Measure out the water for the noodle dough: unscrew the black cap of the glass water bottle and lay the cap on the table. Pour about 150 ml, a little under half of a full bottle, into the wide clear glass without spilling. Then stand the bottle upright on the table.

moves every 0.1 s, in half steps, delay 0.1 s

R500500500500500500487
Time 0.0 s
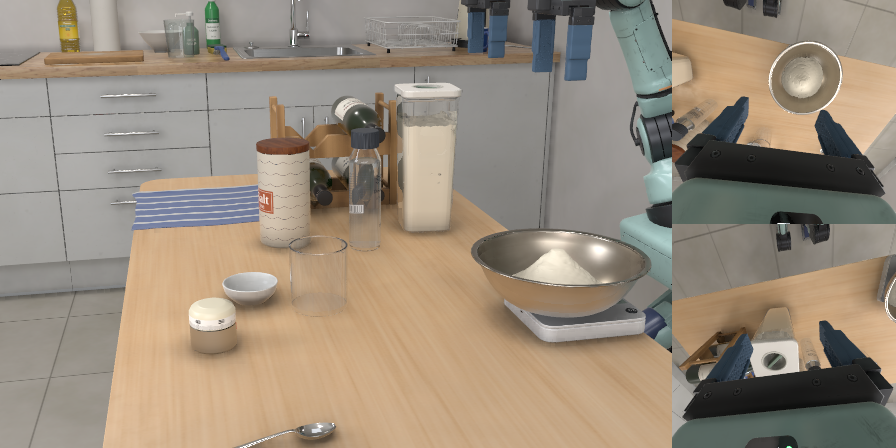C517 R568536630500600500519500402094e634506651 L577535539500600500519500402094e641515549

R499502497500506500500 L495506506504494502500
R498502495500516500484 L486514513509486505500
R498506490500534500500 L467530528520470508500
R498508483500554500500 L447546545532452512500
R496512478500570500500 L430560560543436513500
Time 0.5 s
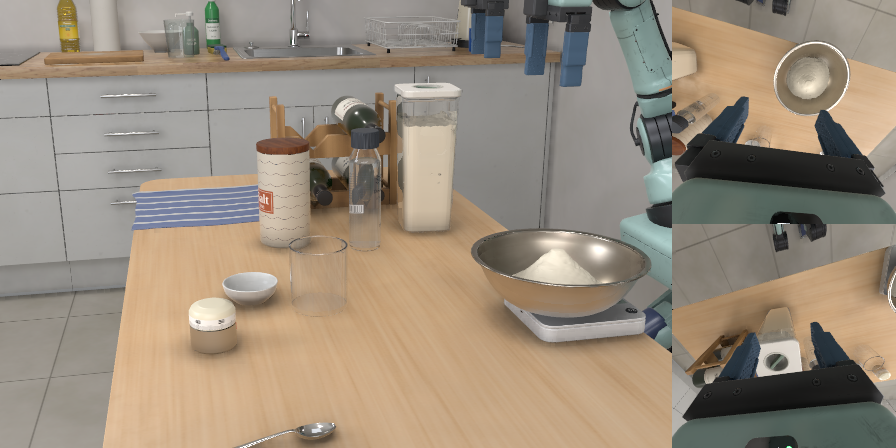C517 R568537628500600500505500400072e634506650 L574539542496600508531509405094e642515548

R495514475500582500500 L420568571551426511500
R494514472500586500500 L415572575556422509500
R494514472500590500500 L413574576563420506500
R494514472500590500500 L411574575565422500500
R494514472500590500500 L411572575570424496500
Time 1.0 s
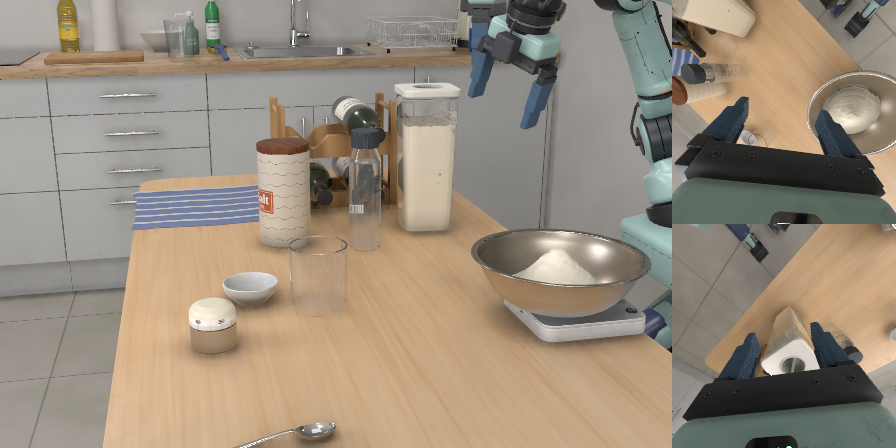C517 R567540623500600500450500414072e634507644 L558553556479590537570540441094e642516544

R494514472500590500500 L411570575573428491500
R494514472500590500500e501508460 L412570574574432487500
R494514472500592500500e502510458 L413570572577436482500
R495514470500592500500 L413570572579440478500
R494514472500590500500 L413570572581446475500
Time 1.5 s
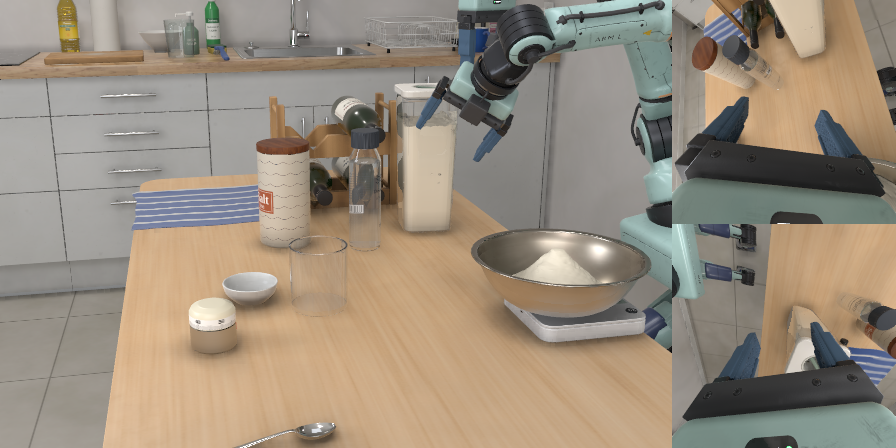C517 R566542618500600500412500453072e634508639 L542565570465570562588548495094e638520542

R494514472500590500500 L415568573583450471500
R496514473500588500500 L416566569582456468500
R496514473500586500500 L418564566582462468500
R496512478500574500500 L430554556571470472500
R496508482499558502500 L446544544557478478500
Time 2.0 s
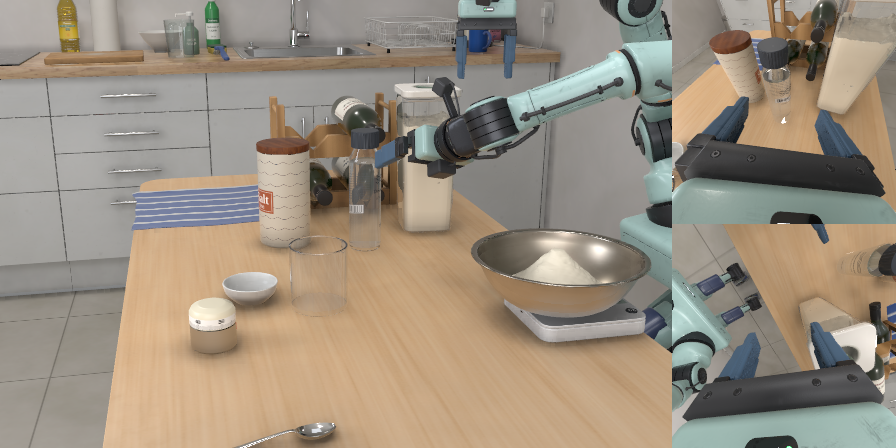C517 R565545612501600500401501516072e633511630 L525579584453536580588514545094e624536539

R497506489500538500500 L464528526537486485500
L481514515520494492500
R501502498500508500500
hold
R500500500
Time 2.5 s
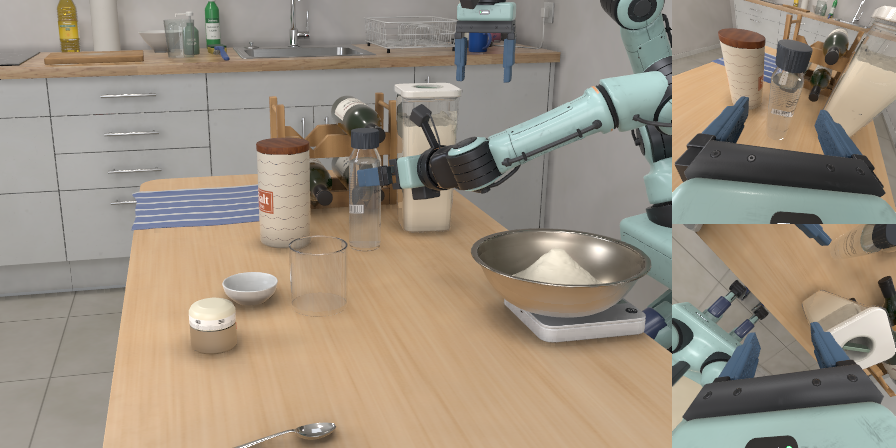C517 R565546611500600500405500533072e633512629 L520582588451526583586500551094e620543539

L500500500
hold
L499502502
L494508512
L486516527
L475528548
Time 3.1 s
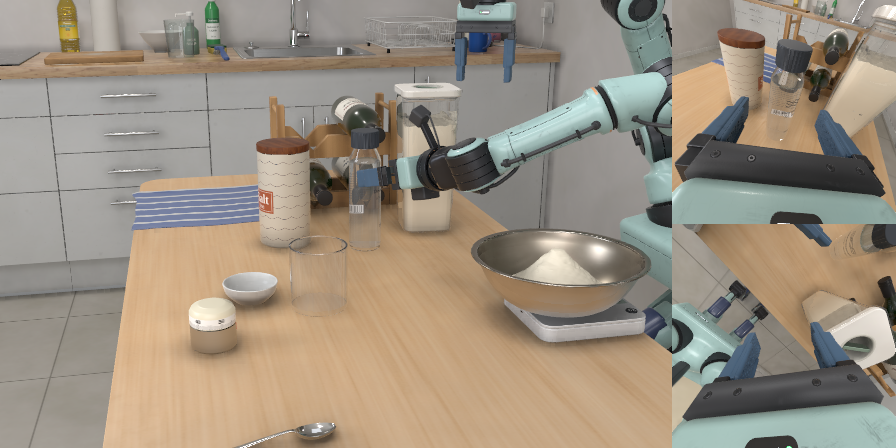C517 R565546611500600500405500533072e633512629 L519583589451526583586500551094e619543540

L468538562
L461540570
L461536570
L461528565
L466522561
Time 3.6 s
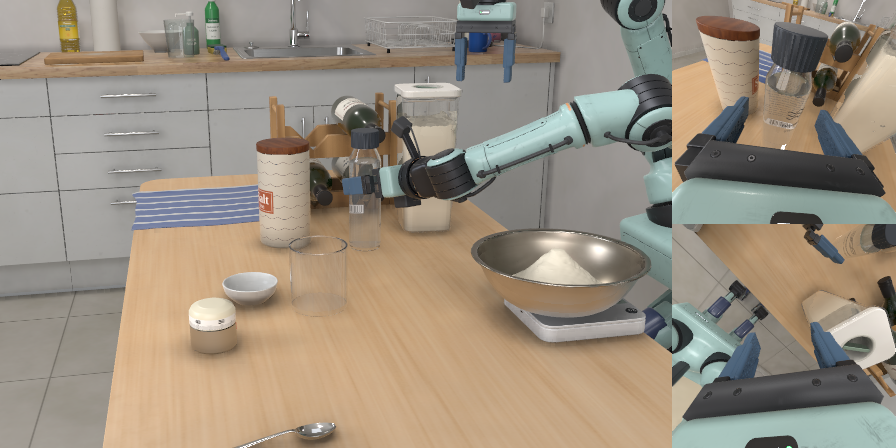C517 R565546611500600500405500532072e633512629 L512590602451526583586500551094e612551547

L471516550
L479512536
L487508520
hold
hold
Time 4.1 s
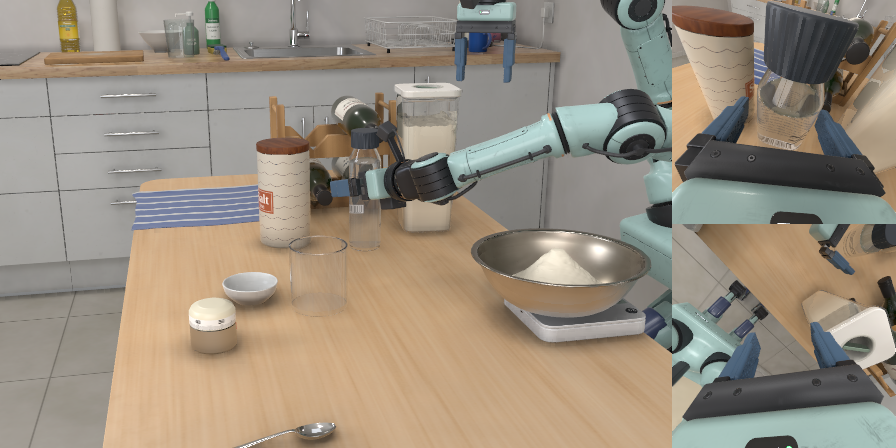C517 R565546611500600500405500532072e633512629 L508593609451526583586500551094e609556553

L499500502500500500460
L500500500500500500460
L500500500500500500460
L502500501500500500490
L502500501500500500490
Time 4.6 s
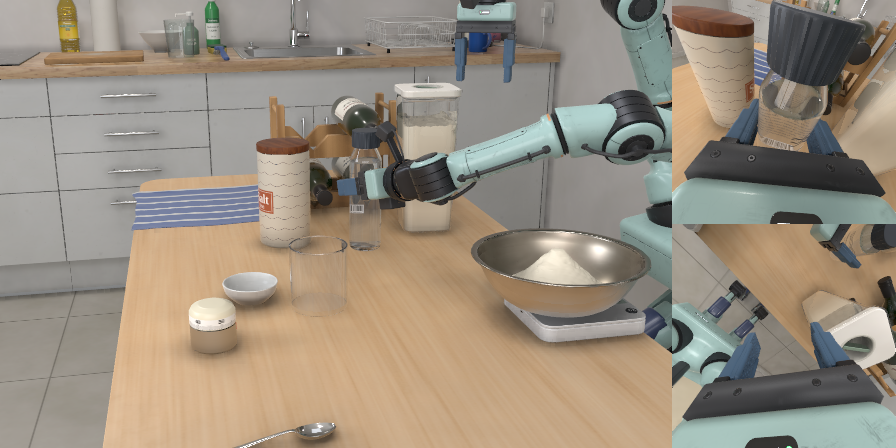C517 R565546611500600500405500532072e633512629 L508593609451526583586500551062e609556553

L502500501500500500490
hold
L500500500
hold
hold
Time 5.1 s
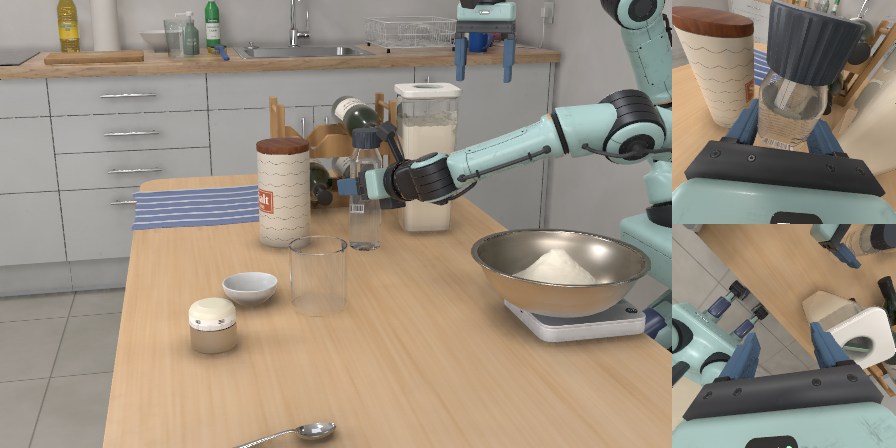C517 R565546611500600500405500532072e633512629 L508593609450526583586500551062e609556553

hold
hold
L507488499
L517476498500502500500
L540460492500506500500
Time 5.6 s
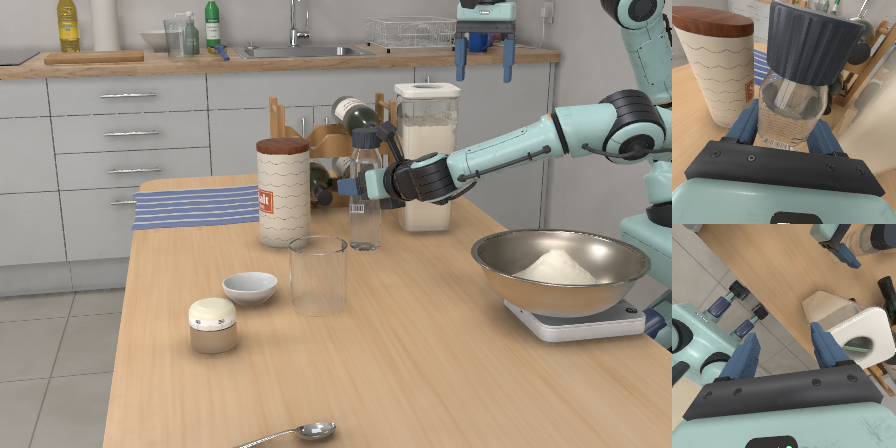C517 R564546611500600500405500532072e633512629 L509593609451526583586500551062e609556553

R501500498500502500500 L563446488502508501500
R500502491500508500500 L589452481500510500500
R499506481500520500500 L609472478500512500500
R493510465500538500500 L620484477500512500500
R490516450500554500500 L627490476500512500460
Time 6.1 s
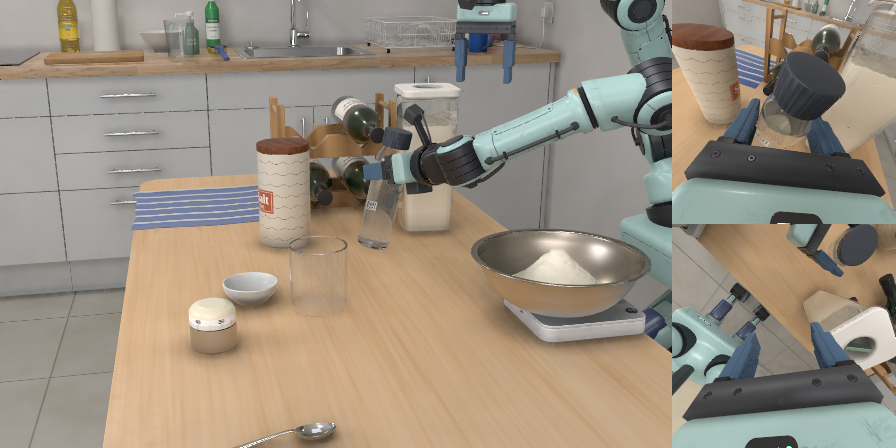C517 R564547609500600500408500540072e633513627 L525584606456526586589500546067e620541542

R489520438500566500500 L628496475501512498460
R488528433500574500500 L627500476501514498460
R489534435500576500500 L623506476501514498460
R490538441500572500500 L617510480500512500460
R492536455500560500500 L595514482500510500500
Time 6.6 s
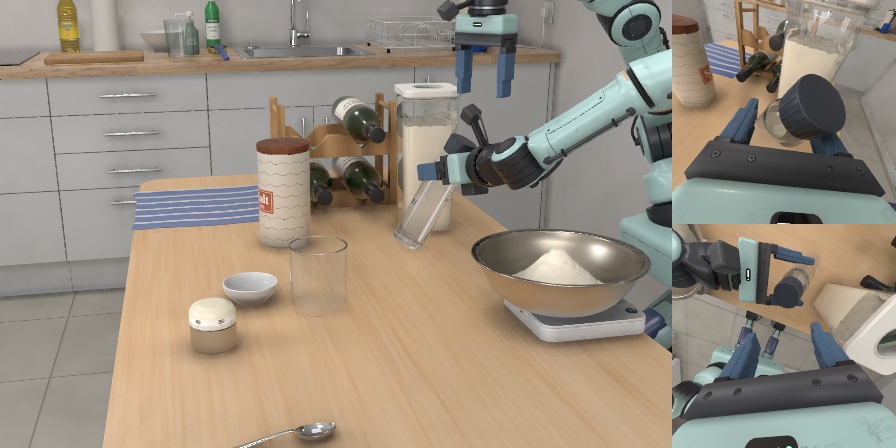C517 R562552597500600500437500578072e628519619 L549583601462524589592502539060e633529534

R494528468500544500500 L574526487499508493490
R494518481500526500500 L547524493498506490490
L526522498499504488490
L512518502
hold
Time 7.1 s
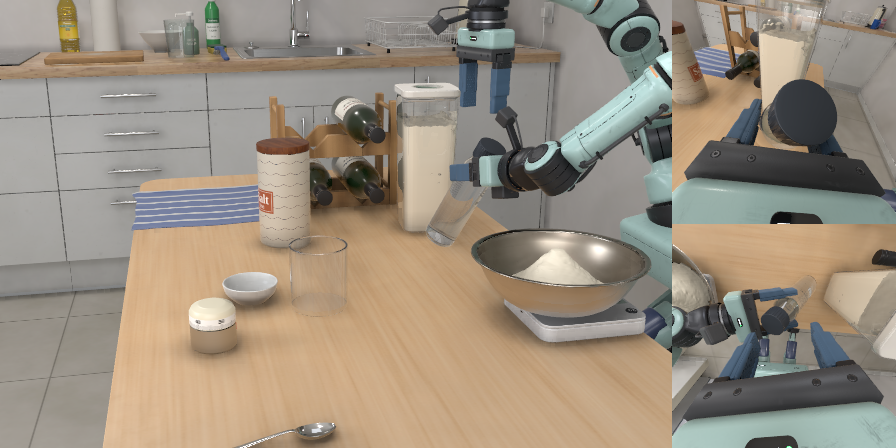C517 R561556592500600500454500589072e627522616 L558584598462523590592506538061e639526532

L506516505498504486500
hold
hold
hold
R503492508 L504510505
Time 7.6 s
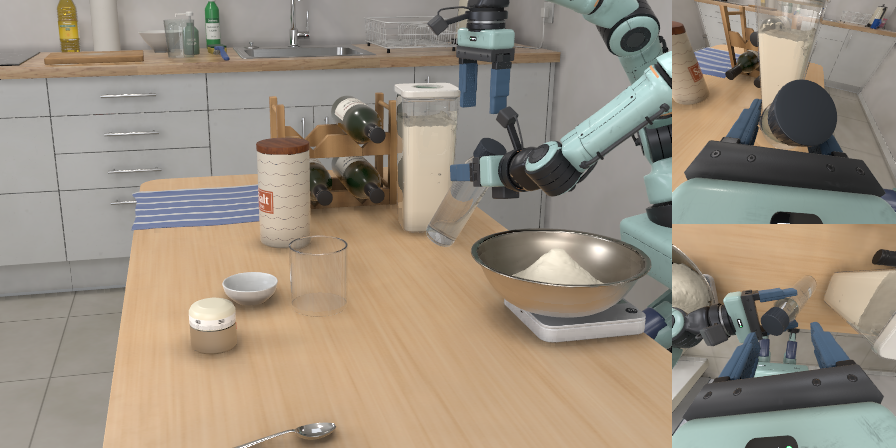C517 R561556592500600500454500589072e627522616 L558584599462523590593506538061e639526532

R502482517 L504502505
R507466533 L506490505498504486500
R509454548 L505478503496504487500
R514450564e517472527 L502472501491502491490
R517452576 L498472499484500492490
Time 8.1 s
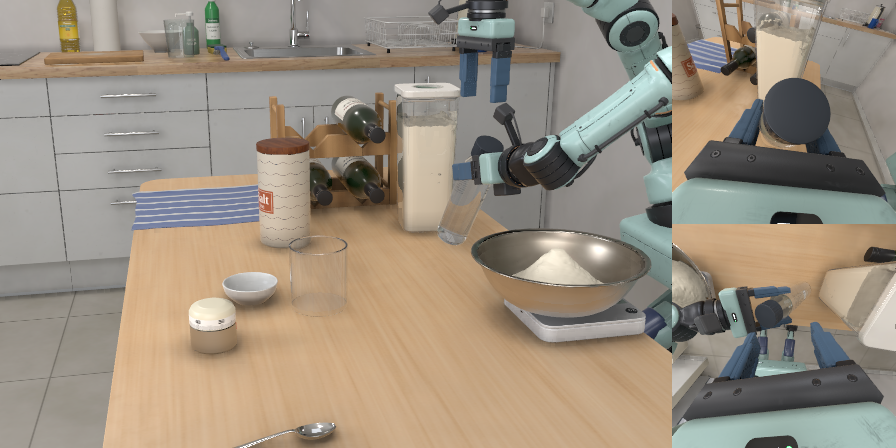C517 R562550599500600500454500589072e628519620 L559582599466528590593500536056e640524533

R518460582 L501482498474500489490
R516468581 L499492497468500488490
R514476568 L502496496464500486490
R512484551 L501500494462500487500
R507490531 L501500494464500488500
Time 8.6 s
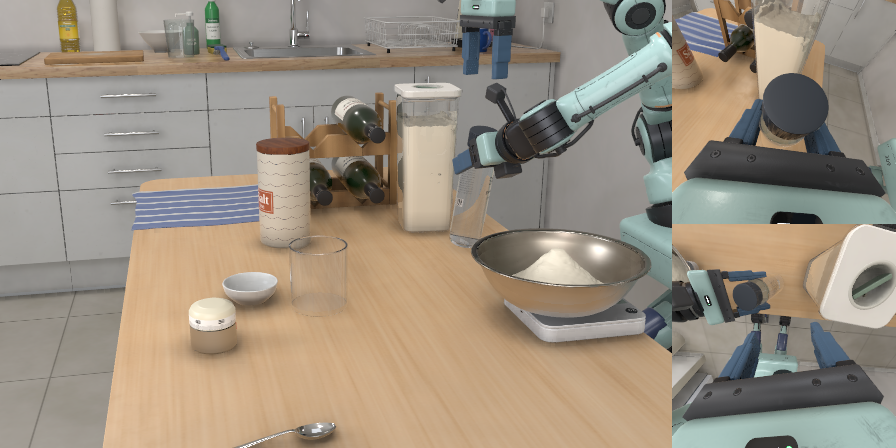C517 R565543613500600500454500589072e633513626 L559581599469549582594499535057e643518539

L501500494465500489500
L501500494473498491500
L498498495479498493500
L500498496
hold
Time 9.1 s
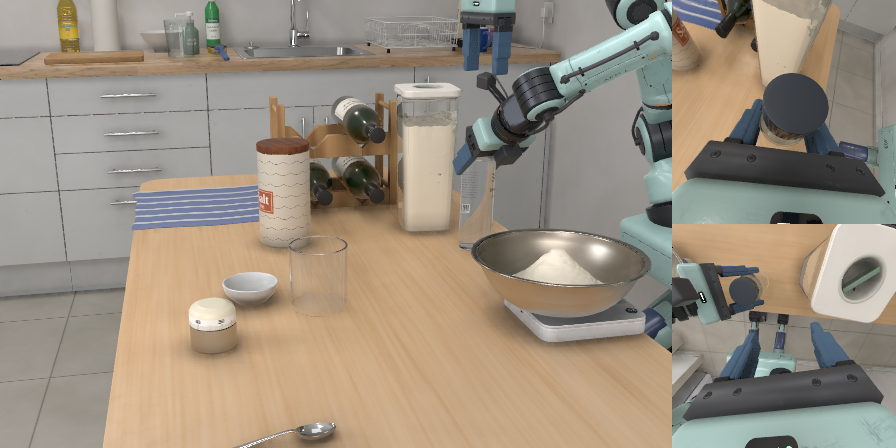C517 R566543615500600500454500589072e634512627 L559582597473566570593500536057e644515543

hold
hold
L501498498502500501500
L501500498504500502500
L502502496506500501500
